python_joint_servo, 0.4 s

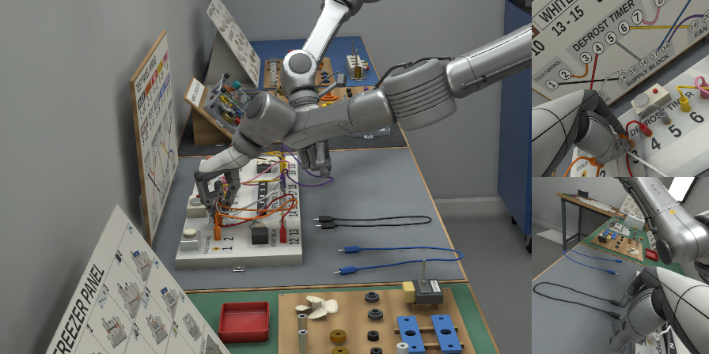R joints 87 35 -116 76 -18 35 112, 595 23 95, -26 3 -97, 15 99 -1, 12, tips 16 30 123, 18 71 124, 7 47 80, -11 43 71. L joints 68 31 -84 69 41 -50 73, 822 112 55, 2 -1 -100, -100 0 -2, 0, tips 17 -39 134, 18 -61 135, 7 -49 67, -11 -46 60. Torso joints 803. Base. Camera 664 1783 734, 3 -94 -34, -100 -2 -5
right.servo_j([1.523, 0.604, -2.016, 1.325, -0.323, 0.606, 1.962])
right.gripper.move(0.012)
right.move_thumb(0.016, 0.030, 0.123)
right.move_index(0.018, 0.071, 0.124)
right.move_middle(0.007, 0.047, 0.080)
right.move_ring(-0.011, 0.043, 0.071)
left.servo_j([1.190, 0.546, -1.458, 1.204, 0.715, -0.878, 1.281])
left.gripper.move(0.000)
left.move_thumb(0.017, -0.039, 0.134)
left.move_index(0.018, -0.061, 0.135)
left.move_middle(0.007, -0.049, 0.067)
left.move_ring(-0.011, -0.046, 0.060)
torso.move(0.803)
base.move(0.000, 0.000, 0.000)

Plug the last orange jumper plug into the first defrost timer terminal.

right.servo_j([1.521, 0.600, -2.016, 1.314, -0.320, 0.613, 1.959])
right.move_thumb(0.017, 0.031, 0.123)
right.move_middle(0.007, 0.047, 0.079)
left.servo_j([1.175, 0.527, -1.462, 1.165, 0.709, -0.854, 1.273])
left.move_thumb(0.021, -0.075, 0.116)
left.move_index(0.025, -0.025, 0.115)
